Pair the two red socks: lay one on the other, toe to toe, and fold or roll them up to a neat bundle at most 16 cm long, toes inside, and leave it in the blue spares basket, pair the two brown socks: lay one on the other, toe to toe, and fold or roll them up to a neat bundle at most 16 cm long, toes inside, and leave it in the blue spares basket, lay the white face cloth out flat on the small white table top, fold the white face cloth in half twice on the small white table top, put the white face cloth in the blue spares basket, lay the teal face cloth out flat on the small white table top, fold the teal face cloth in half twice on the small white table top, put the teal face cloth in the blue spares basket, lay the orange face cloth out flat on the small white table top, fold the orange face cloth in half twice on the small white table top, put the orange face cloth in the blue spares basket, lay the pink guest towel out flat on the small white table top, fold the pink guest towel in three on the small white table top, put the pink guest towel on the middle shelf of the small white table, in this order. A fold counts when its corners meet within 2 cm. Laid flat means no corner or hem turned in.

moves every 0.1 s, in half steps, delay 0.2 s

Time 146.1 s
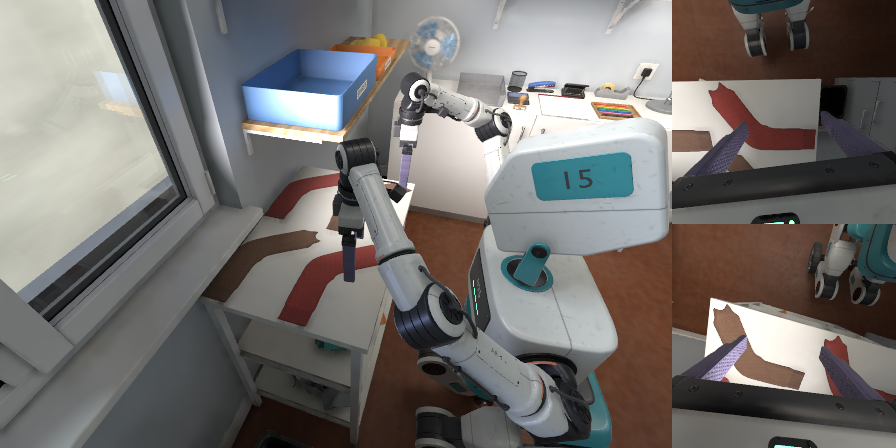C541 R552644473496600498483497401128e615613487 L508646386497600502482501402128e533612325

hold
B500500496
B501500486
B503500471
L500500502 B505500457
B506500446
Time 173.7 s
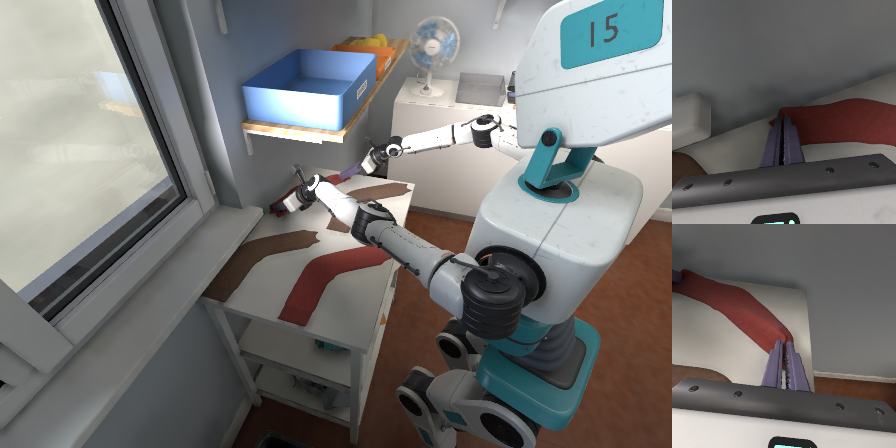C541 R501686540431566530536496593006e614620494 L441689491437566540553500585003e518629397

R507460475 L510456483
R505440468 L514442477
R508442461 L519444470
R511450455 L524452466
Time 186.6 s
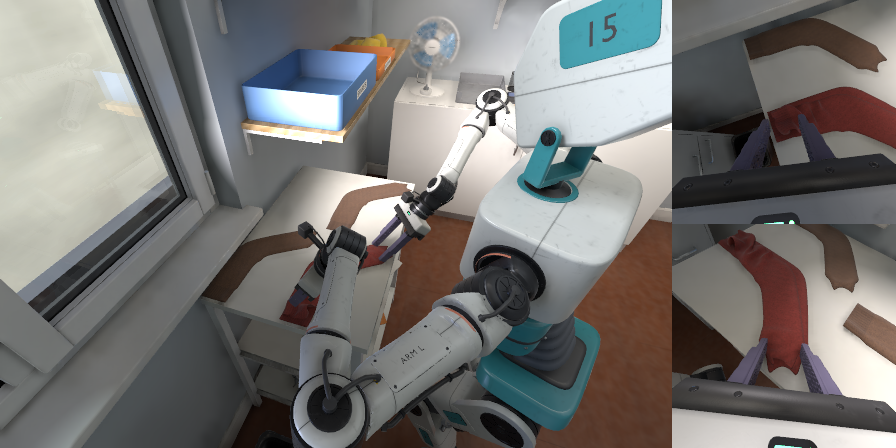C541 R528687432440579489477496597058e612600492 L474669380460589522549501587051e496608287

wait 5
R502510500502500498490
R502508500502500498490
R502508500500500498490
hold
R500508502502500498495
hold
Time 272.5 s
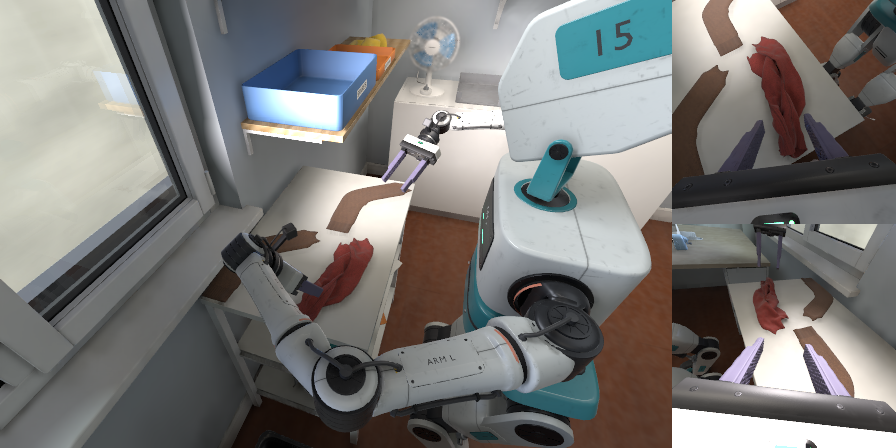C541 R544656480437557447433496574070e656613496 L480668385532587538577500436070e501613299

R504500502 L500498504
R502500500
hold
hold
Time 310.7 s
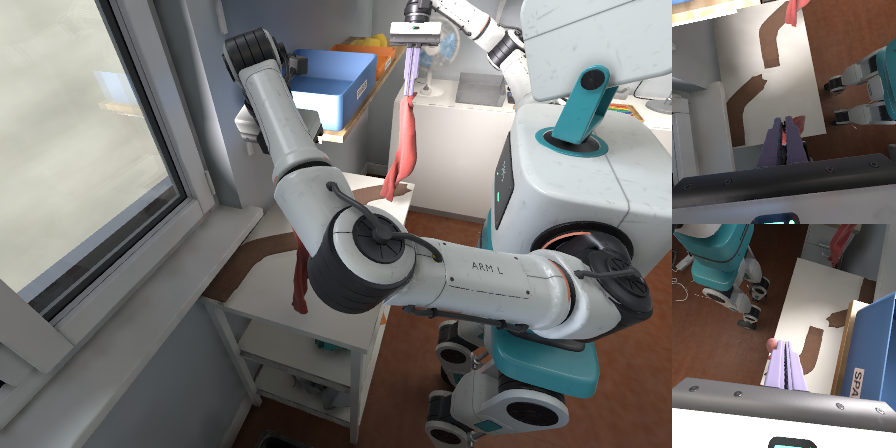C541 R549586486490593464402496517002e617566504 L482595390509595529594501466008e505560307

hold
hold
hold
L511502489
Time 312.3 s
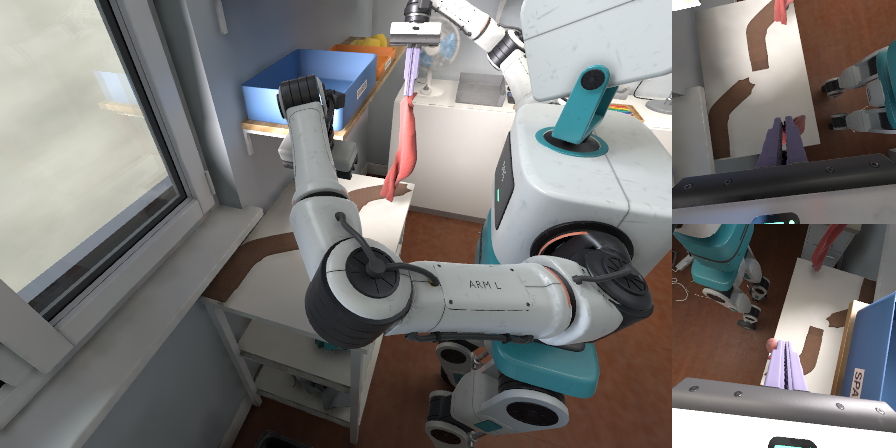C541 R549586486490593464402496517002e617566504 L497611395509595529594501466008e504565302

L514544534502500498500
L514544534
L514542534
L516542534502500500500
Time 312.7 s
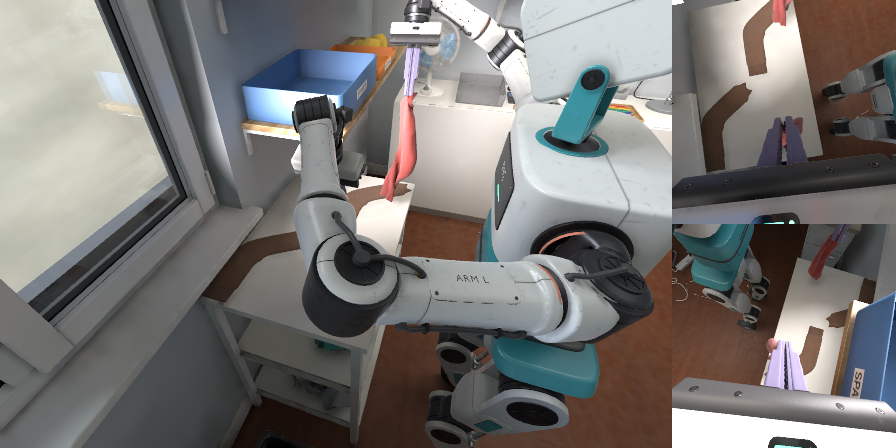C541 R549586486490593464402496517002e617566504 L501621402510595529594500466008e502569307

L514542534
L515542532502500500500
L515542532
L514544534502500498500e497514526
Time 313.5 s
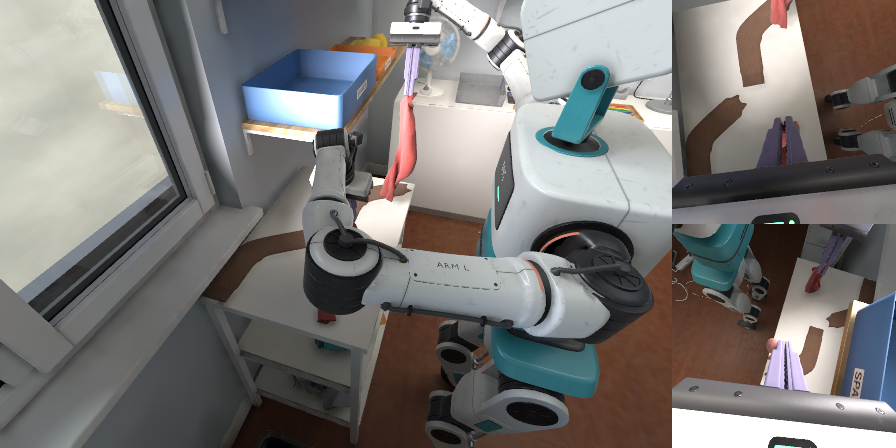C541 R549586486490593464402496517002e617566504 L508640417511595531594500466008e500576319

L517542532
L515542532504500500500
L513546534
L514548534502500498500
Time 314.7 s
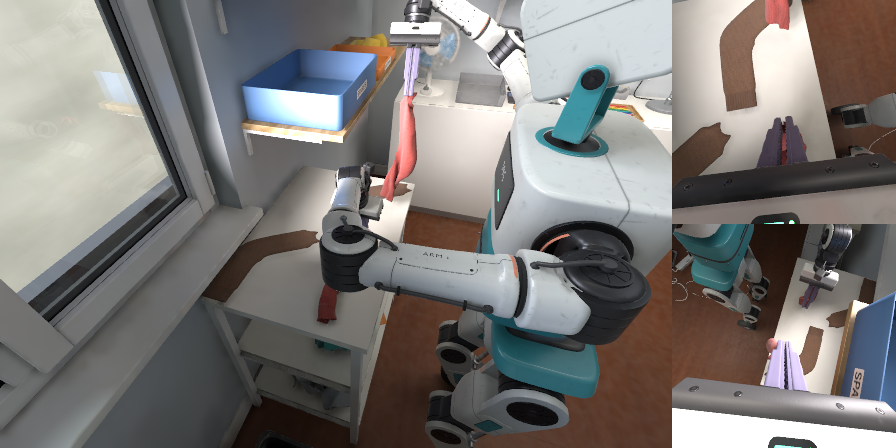C541 R549586486490593464402496517002e617566504 L518671439512593534594500466008e503594339

L514542534
L515544532502500500500
L515544530504500500500
L511536525504500500500
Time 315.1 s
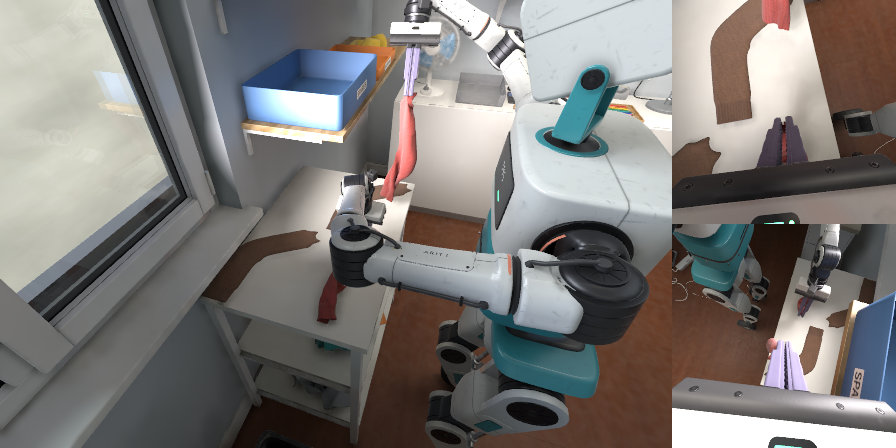C541 R549586486490593464402496517002e617566504 L522682447513592536594500466008e508602348

L506526519
L503514510
hold
L500500500502500500500
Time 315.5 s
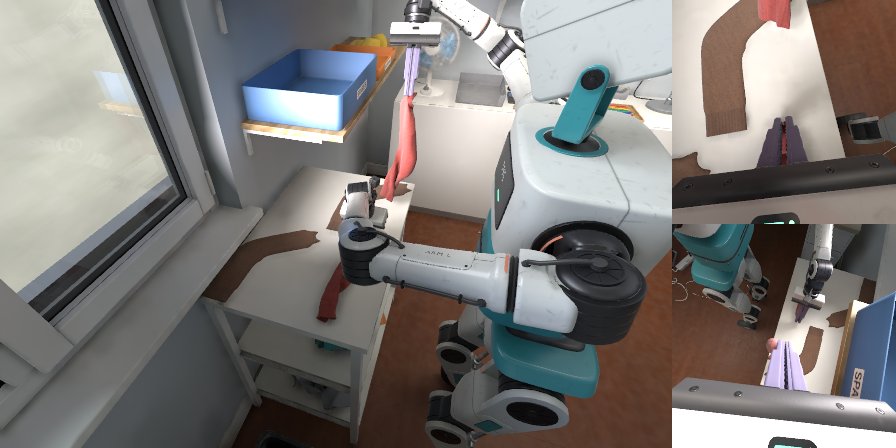C541 R549586486490593464402496517002e617566504 L524688451513592537594500466008e511606352

hold
hold
L502502500
hold
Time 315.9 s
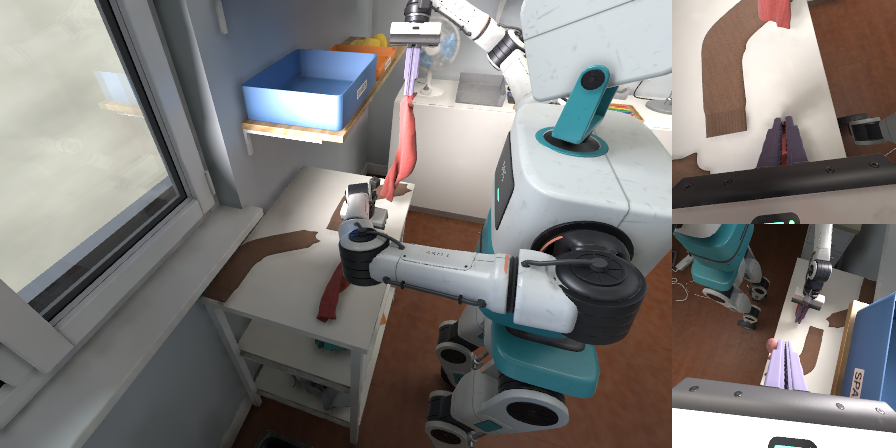C541 R549586486490593464402496517002e617566504 L524688451513591538594501466008e511606351

L500504500
L500506500
L500508500
L502506502500500500540
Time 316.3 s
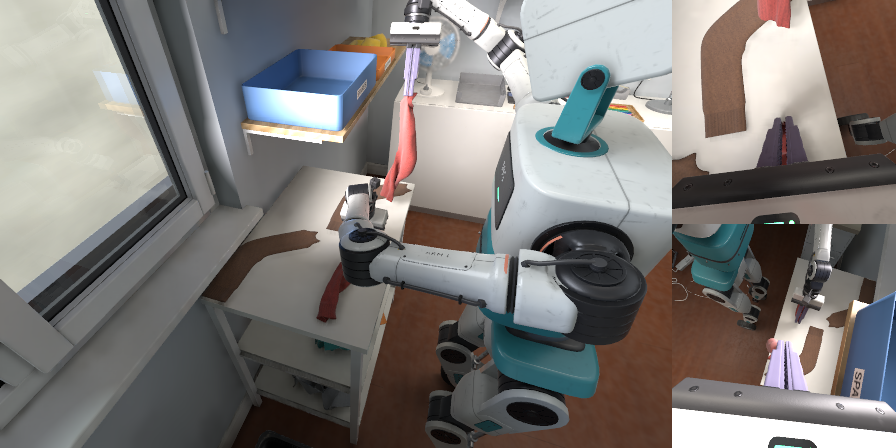C541 R549586486490593464402496517002e617566504 L524689451513591538594501466008e511607351

L502504500500500500540
L502504500500500500540
L500504500500500500540
L500502500500500500540
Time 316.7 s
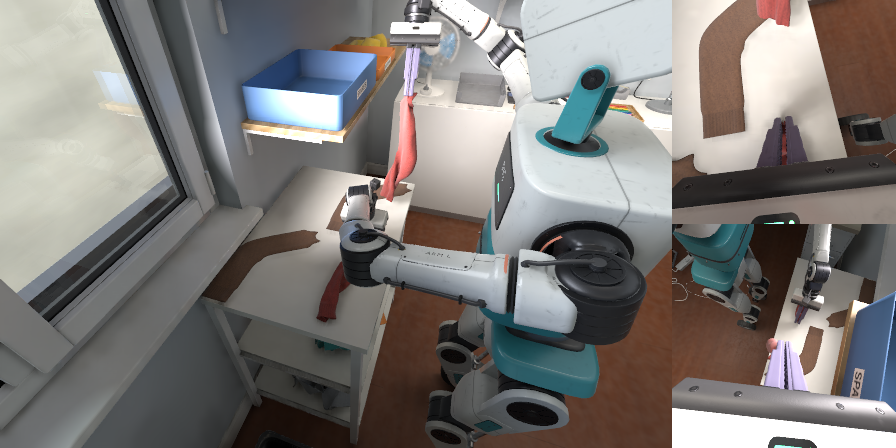C541 R549586486490593464402496517002e617566504 L524690452513591538594501466009e511607352

L500500500500500500521
hold
hold
hold
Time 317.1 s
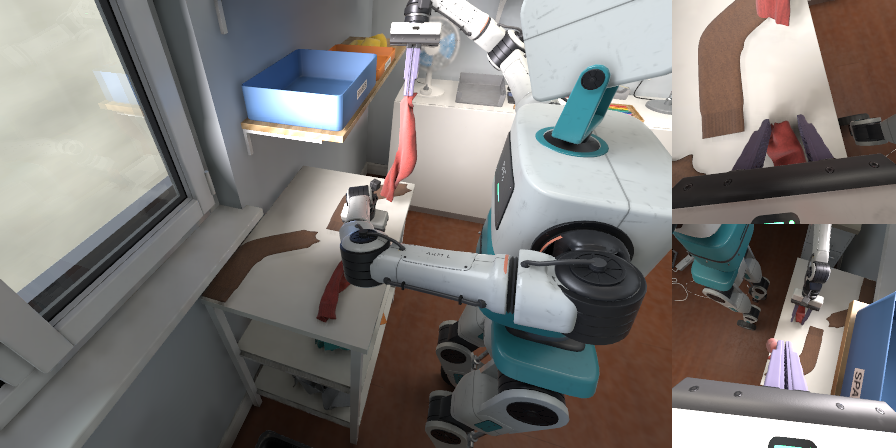C541 R549586486490593464402496517002e618566504 L525690452513591538594501466058e511608352

hold
L498480498500500500503
L495458493
L490442483
L487438468498500500496
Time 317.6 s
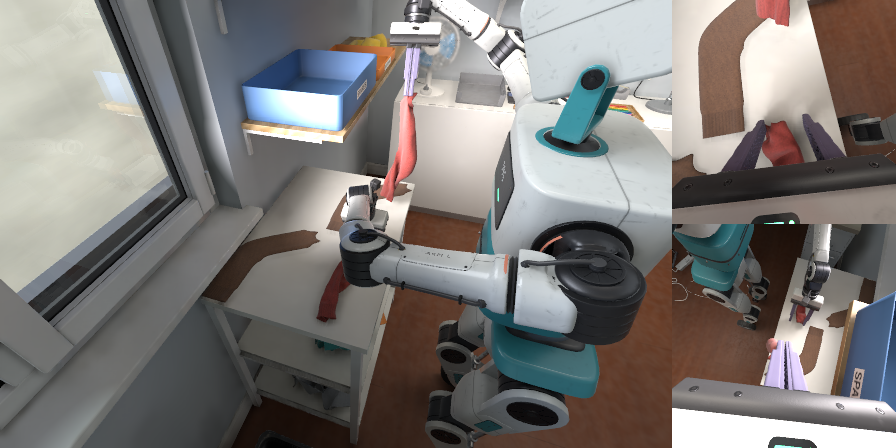C541 R549586486490593464402496517002e617566504 L524687451513591538594501466065e510605351

L483440454
L480450442500500498491e472460443
L475458435500500498500e475466435
L473462433500500500496
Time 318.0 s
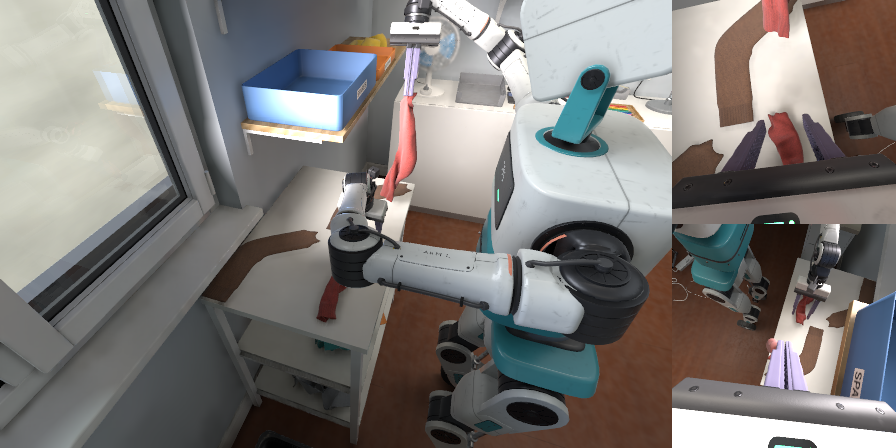C541 R549586486490593464402496517002e617566504 L521675445513592538594501466064e505599344

L473466433
L471470431498500498497
L471482429
L472492427500502500497
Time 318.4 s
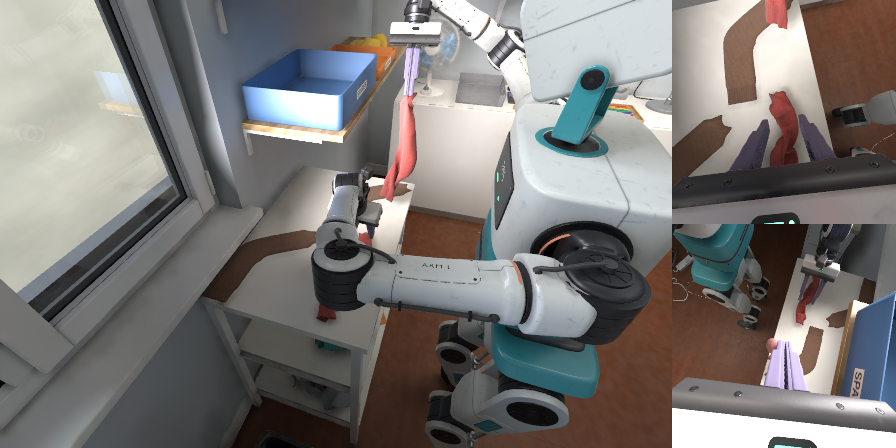C541 R549586486490593464402496517002e617566504 L516667430513591539594501466052e500592328

L472498427
L469500428500500498500
L471502429
L471502431502500498496
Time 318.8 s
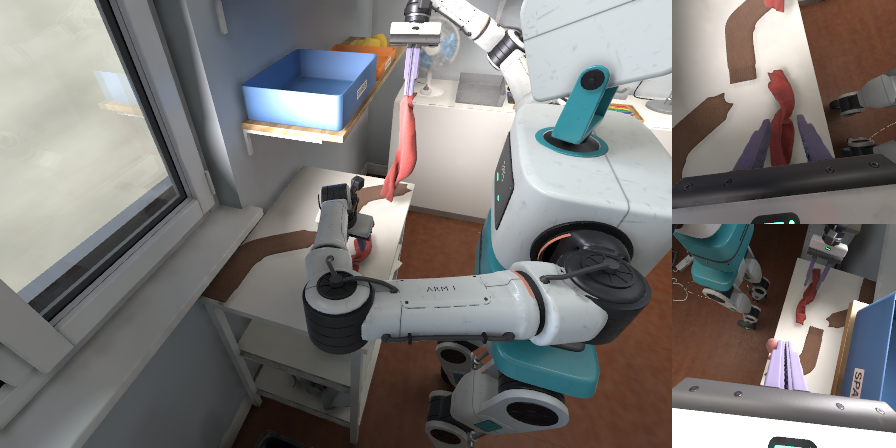C541 R549586486490593464402496517002e617566504 L509664414513591539594501466046e499591312

L471502431504500498500
L469500428504500498500
L465500428504500498500e521496438
L465500432504500498500e522500444
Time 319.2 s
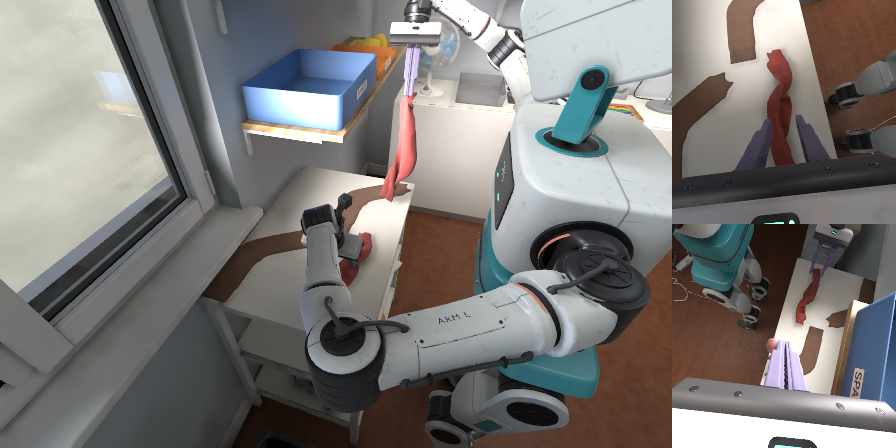C541 R549586486490593464402496517002e617566504 L502664399514590541594501466042e502592296

L472498445502500498500e519504458
L482498458502500498503e516500467
L492498479e508500485
L499500494
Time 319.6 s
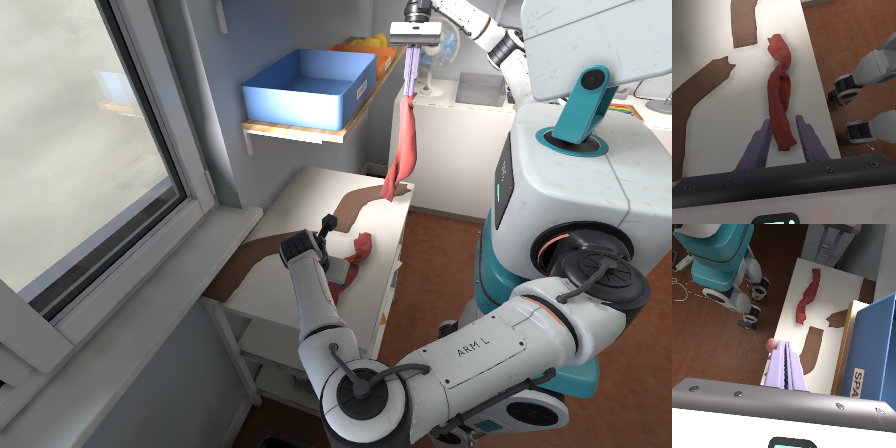C541 R549586486490593464402496517002e617566504 L495664384515589544594501466042e507592283

hold
L500500500498500500495
hold
L498500500500500500500
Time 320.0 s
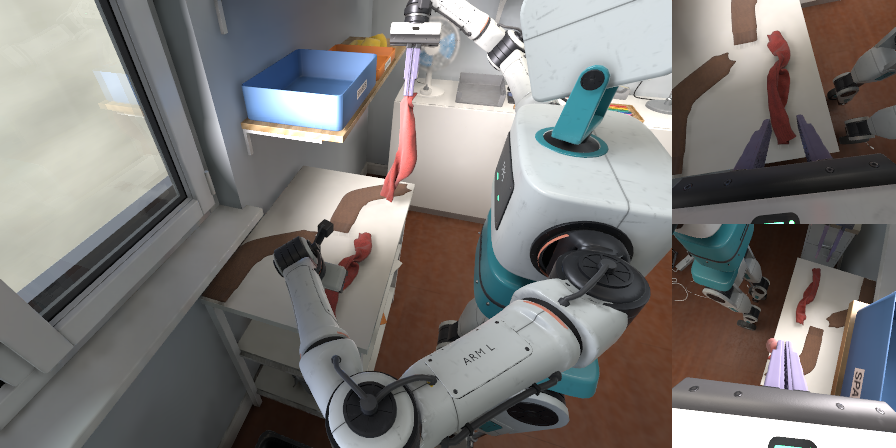C541 R549586486490593464402496517002e617566504 L494663381515588544594500466045e508592281

L498500500500500500505
L500500500
hold
hold
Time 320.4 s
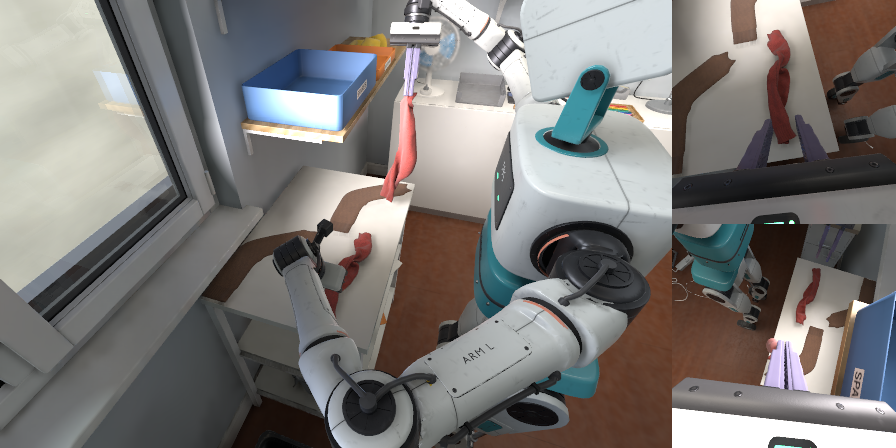C541 R549586486490593464402496517002e617566504 L494663381516589544594500466040e507592281

R494500483498500500500 L497500490504500498500
R488498464 L492502479506500499506
R481496448498500500500 L487502468508500497500
R477496437496502502500 L486500464511500495510
R477498435 L488498463513500495500
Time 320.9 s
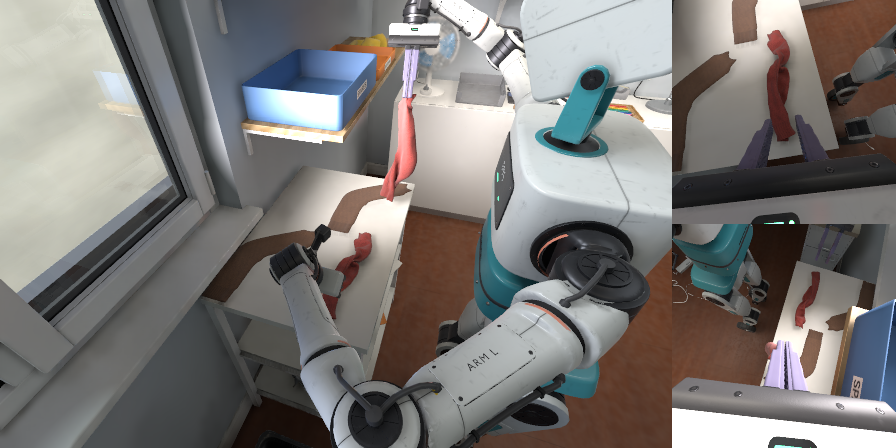C541 R547586481490592463402497517002e617566504 L493664378516587546594500466040e509593279

R479498435496500502500e488486495 L490498463512500497513
R477500435496500502500 L488500464510500497500
R475500435496502502500 L487500468511500495503
R473500435496502500500 L489500469511500495500
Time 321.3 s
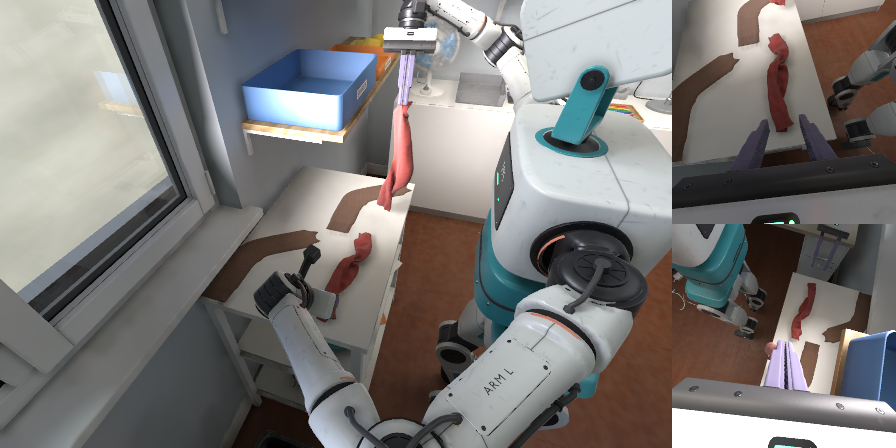C541 R541585465489591461402496518002e613563503 L489663369519581555594500466053e515596269

R471498435496502500500 L489502469508500497503
R471500435496502502500 L491502471508500497500
R471502435e475480489 L493500473511500495500
R470502438498502502500 L493500473511500495500
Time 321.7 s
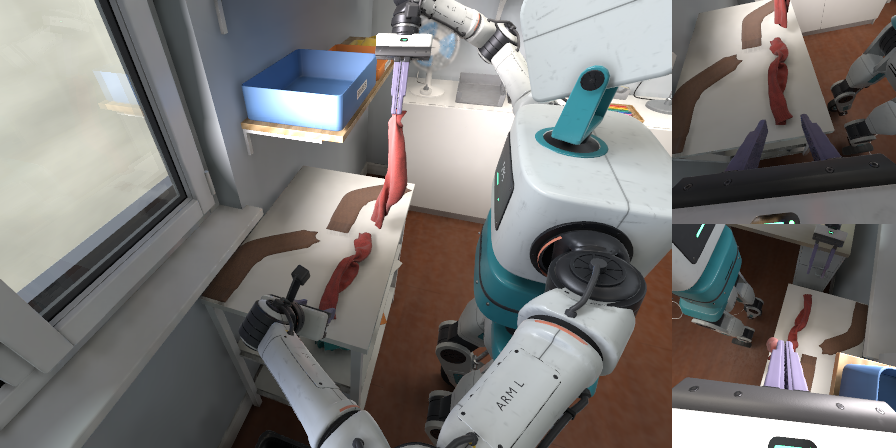C541 R535585453489591459402497520002e608560501 L487663363521577560594500466059e518597266

R472500441498504502500 L493500475508500497504
R472498443 L492502477508500497500
R468498442498502502500 L494502479510500497500
R464500442496504500500 L494502479508500497500
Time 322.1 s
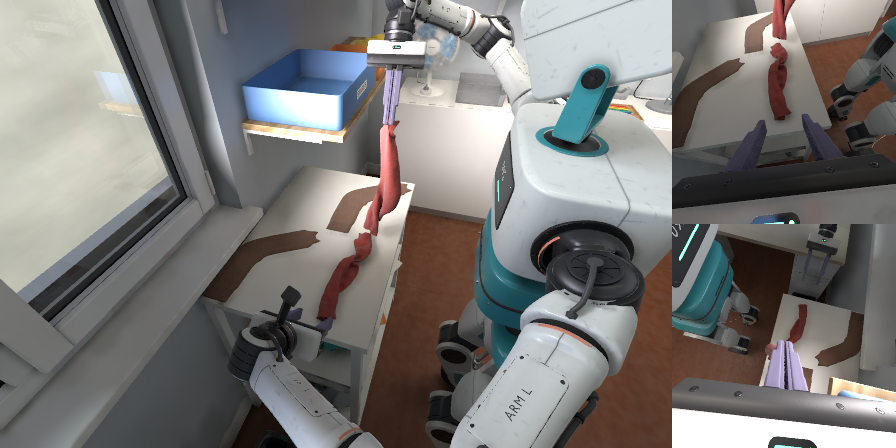C541 R529586439487590458402496522002e601556499 L486663358524572565594500466063e521598263

R464500444e464480476 L492502481508500497504
R464500444498504502500 L492504483508500497500
R464502442 L494504483508500497500
R464502442498504502500 L496504485508500497500
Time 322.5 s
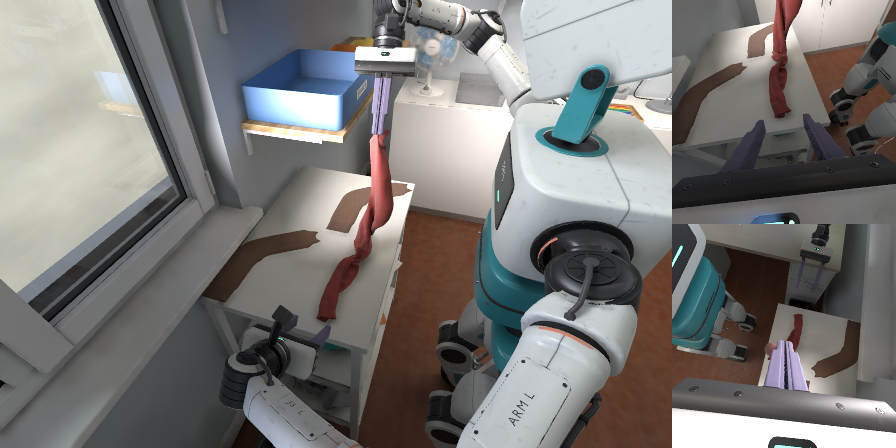C541 R520586425487589457403497524002e591551493 L484664353526566571594499466067e522600262

R462502442 L496504485508500497500
R464504442498504502500 L495504487508500497500
R464502440e464482464 L495502487506500497505
R466502440 L497502488506500497500
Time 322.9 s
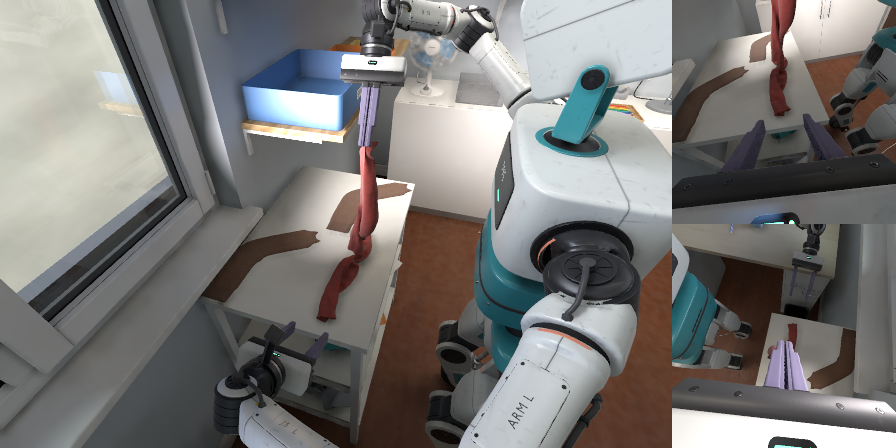C541 R512586414485589457403497526002e583549488 L483665350527561574594499466067e523601262

R468502440498502502500 L495502487506500499500
R470504438 L493504487506500499500
R473504437 L495502491506500497505
R473504435498500502500 L499502492506500497505
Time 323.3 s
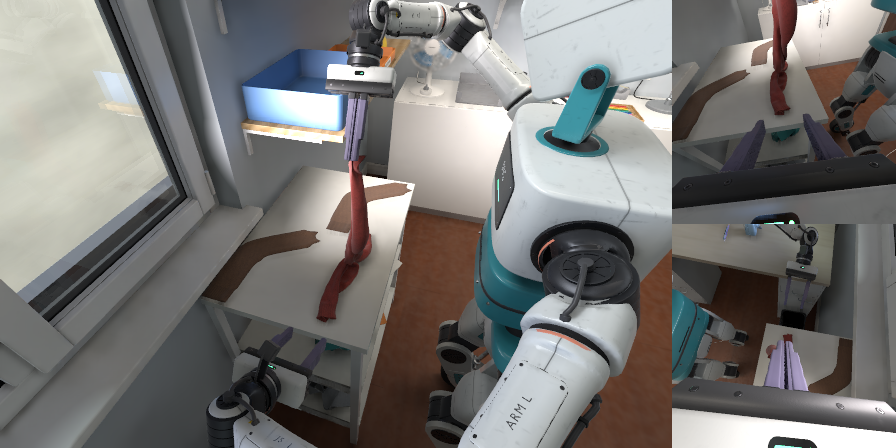C541 R505587401484588456404497528002e574546479 L482665347528557577594499466067e523603262

R473504435496500502500 L499502492506500499505
R473506435496500502500e471496455 L499504494504500498505
R474508439496500502500 L499504494504502498497
R481508450
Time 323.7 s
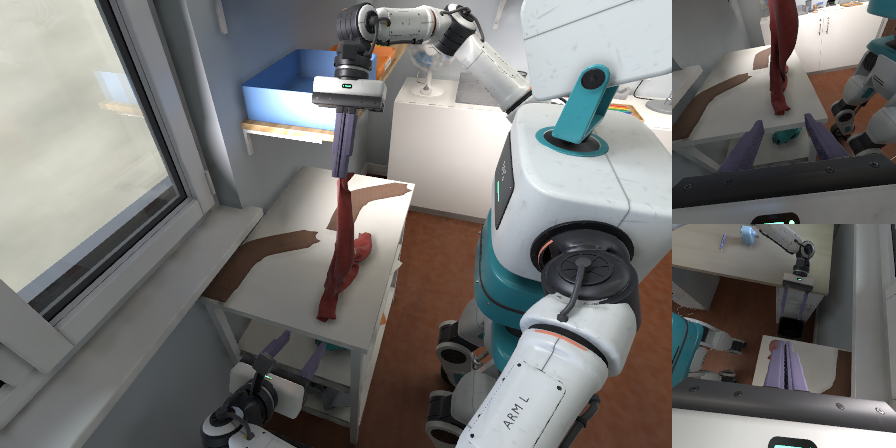C541 R499588386484588454404497527002e566545470 L481666345529553580594499466072e523604263

R490506465 L498502496502500500500
R496502481
R499500494498500502500
hold
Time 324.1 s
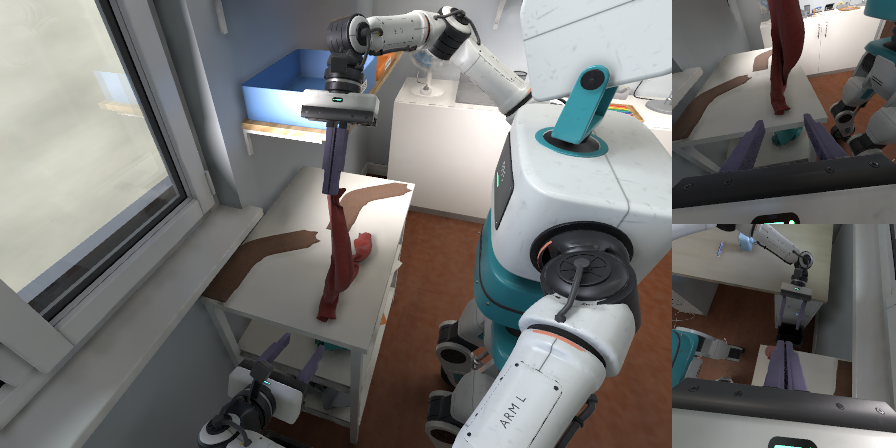C541 R495589376484587453404497527002e560545461 L481666344530551581594499466069e523606263

hold
hold
hold
hold
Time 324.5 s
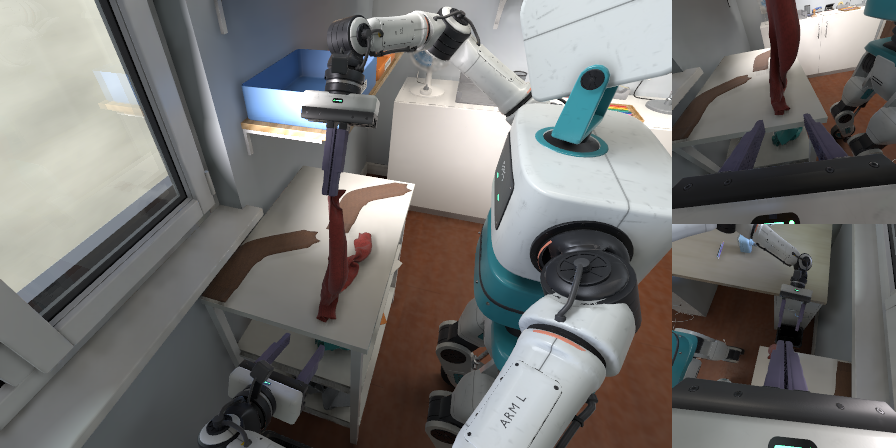C541 R495589376483586453404496528002e560545462 L481666344530551581594499466069e523606263

hold
hold
hold
hold
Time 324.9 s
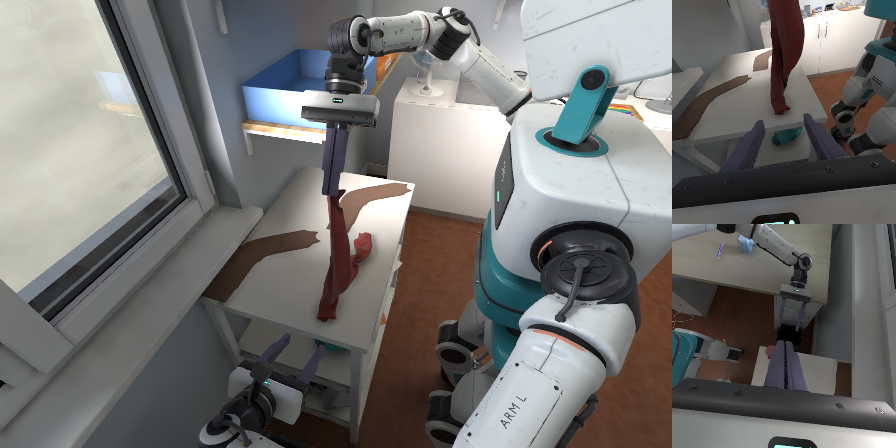C541 R495589376483586452404496528002e560545462 L481666344530551581594499466069e523606263

hold
hold
hold
hold
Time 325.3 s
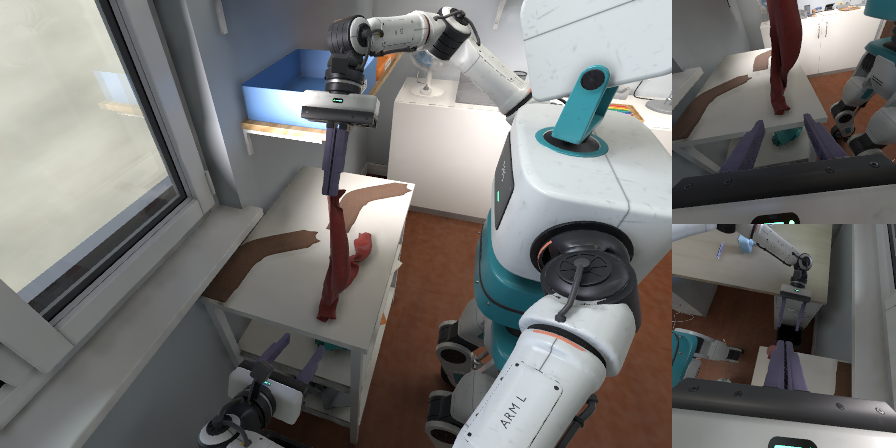C541 R495589376483586453404496528002e560545462 L481666344530551581594499466069e523606263

hold
hold
hold
hold
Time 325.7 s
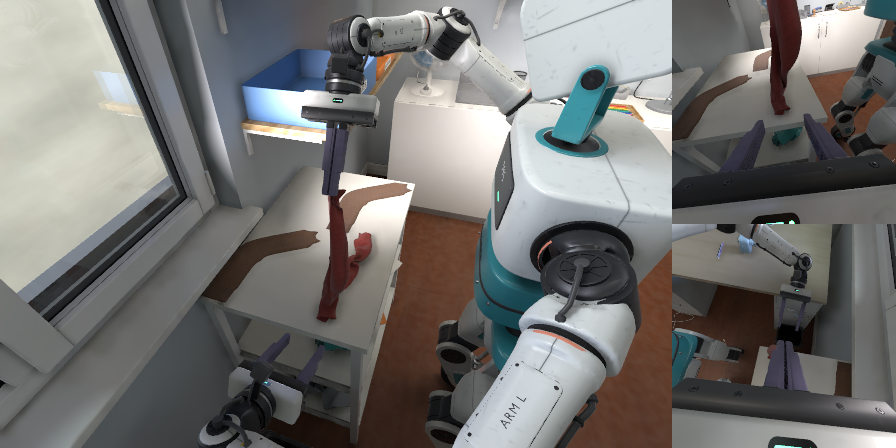C541 R495589376483586453404496528002e560545462 L481666344530551581594499466069e523606263

hold
hold
hold
hold
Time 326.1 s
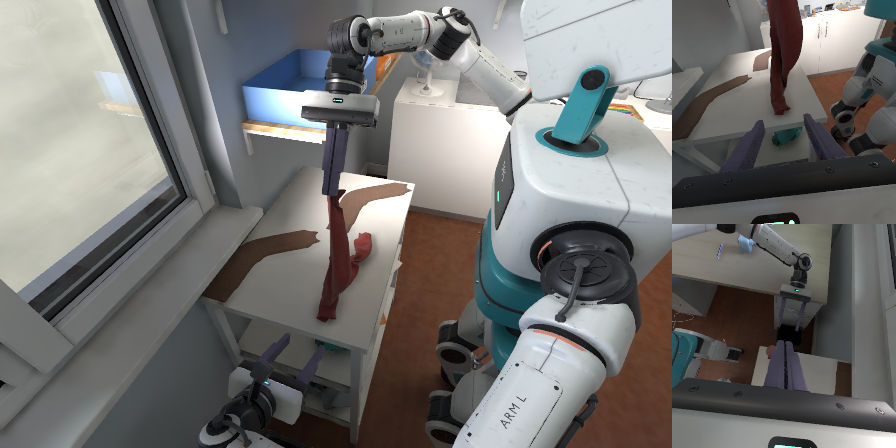C541 R495589376483586453404496528002e560545462 L481666344530551581594499466069e523606263

hold
hold
hold
hold
hold
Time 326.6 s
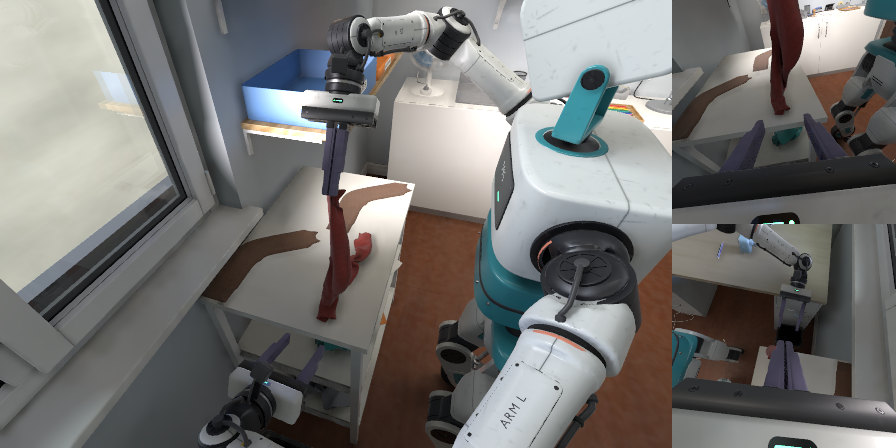C541 R495589376483586453404496528002e560545462 L481666344530551581594499466069e523606263

hold
hold
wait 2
R500514498 L500500502
R498530496 L502502504498500500500
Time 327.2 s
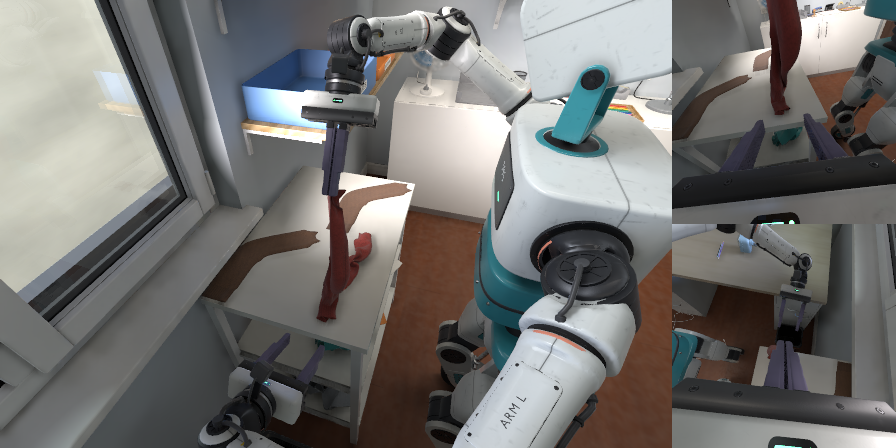C541 R495589376483586453404496528002e560545462 L481666344530551581594499466069e523606263

R500544496 L503502508496500502500
R504550500 L503500510494500503500
R507550513502500498500 L503498512492500503500
R507548525504500498500 L504500515490500503500
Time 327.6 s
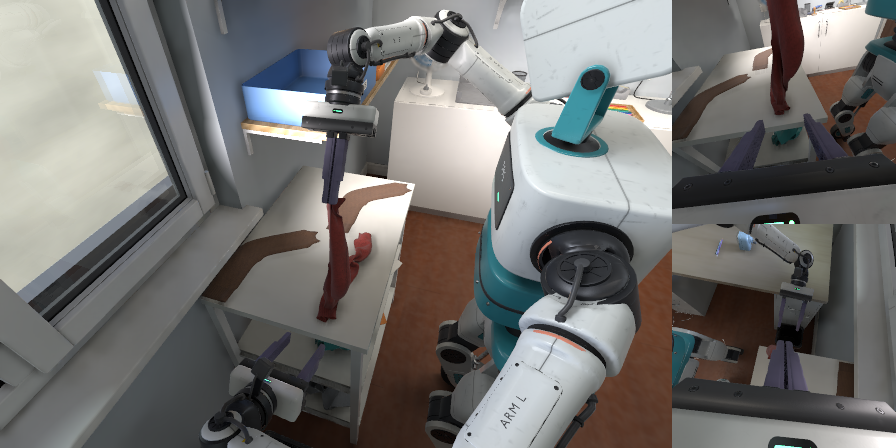C541 R495595375483586453404496527002e559547462 L481666345530552580594499466069e523605263

R511546533 L506500515490500503500
R512544537504500498500e513506528 L506498515492500503500
R514542538504500498500 L506500515492500503500
R513544534504500498500 L504502515492500503500
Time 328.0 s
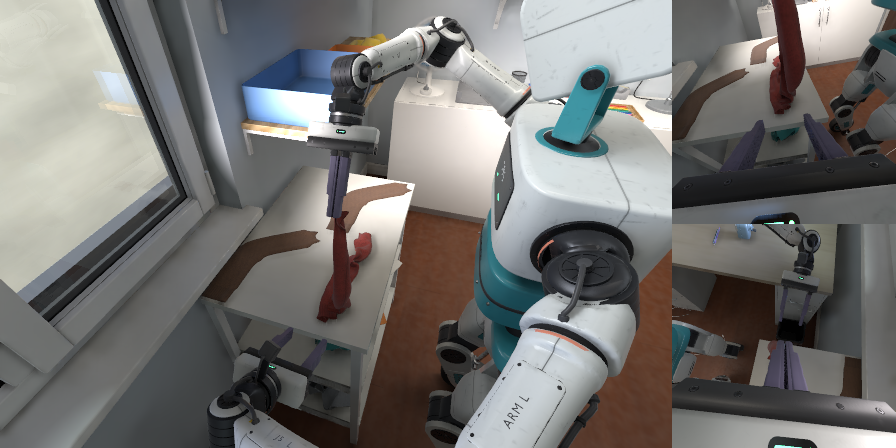C541 R497606380484587454404496527002e560551467 L482666348528558576594499466069e523603262

R510546535504500498500 L503500512494500503500
R508542535 L503500512494500503500
R511542533504500500500 L505502513494500501500
R499490490500500500500 L498500496502500500500
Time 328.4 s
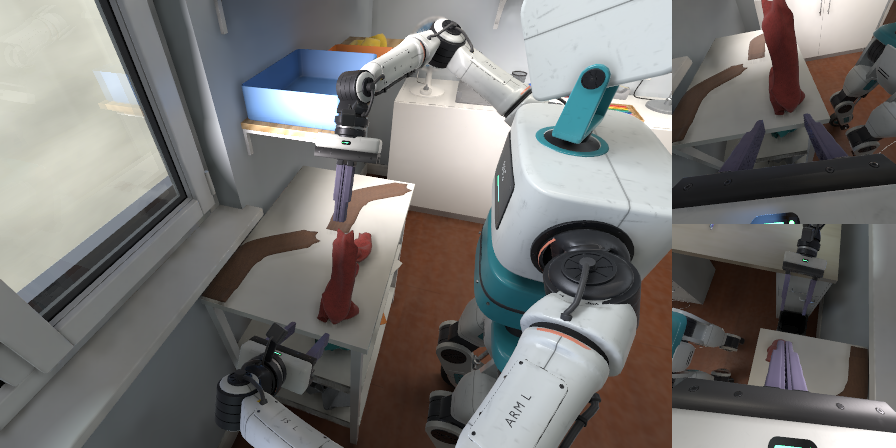C541 R500617389485589457404497527001e563554474 L483666352526564572594500466069e522602262

R493470475 L497498492
hold
hold
hold
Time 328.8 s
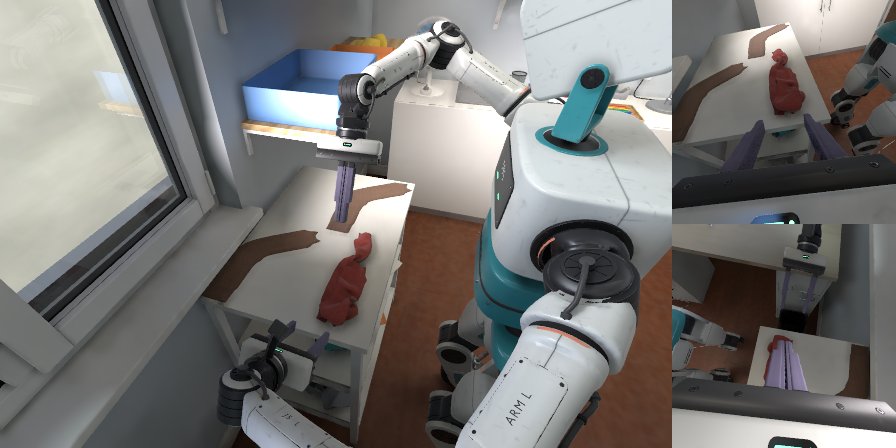C541 R500617388484589457404496528001e563554473 L483666351526564572594500466069e522602262

hold
R506516505502500500508
R511534511504500500518
R514550516504502498500
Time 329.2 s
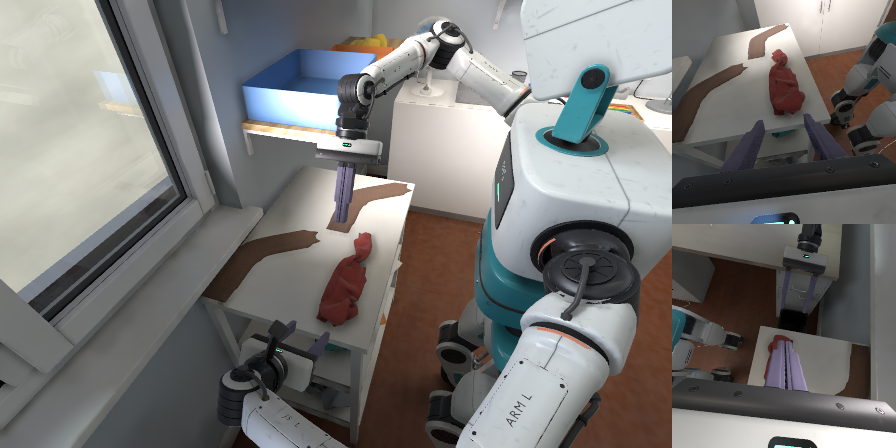C541 R500617389485589457404497528001e563554473 L483666352526564572594500466069e522602262

R516560518504502498521
R520566520504500498500e503512510
R520564520506500499505
R520564520506500499500
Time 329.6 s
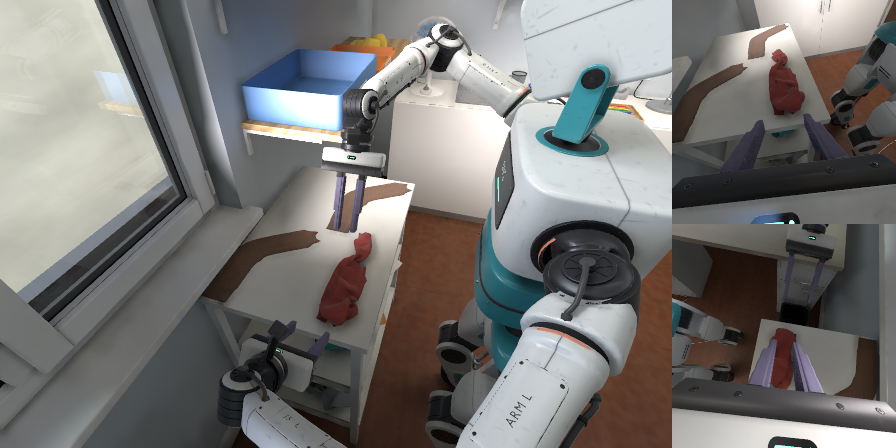C541 R503627392485590460404496528027e563556476 L483666352526564572594500466069e522602262

R522564520504500498500
R522564522504500498500
R518564522506500499500
R518566522506500499500
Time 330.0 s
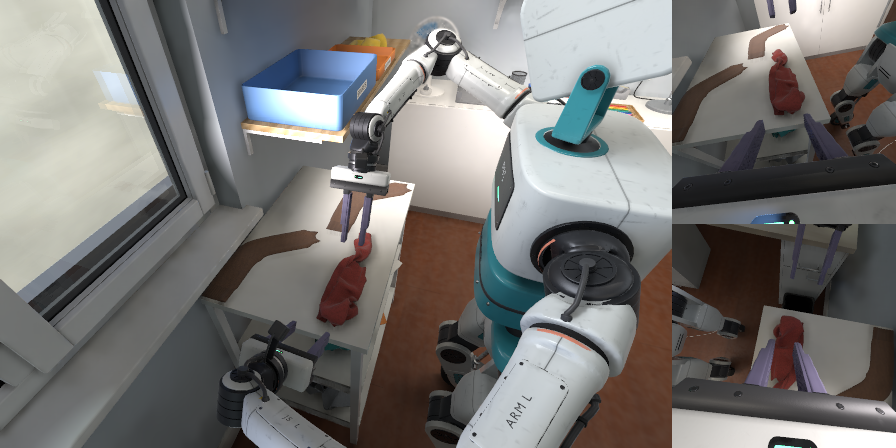C541 R507641396486592463404496528032e563559478 L483666352526564572594500466069e522602262

R518566522504500498505
R516566520504500498500e492516499
R516568520504500498500
R516568518506500499500
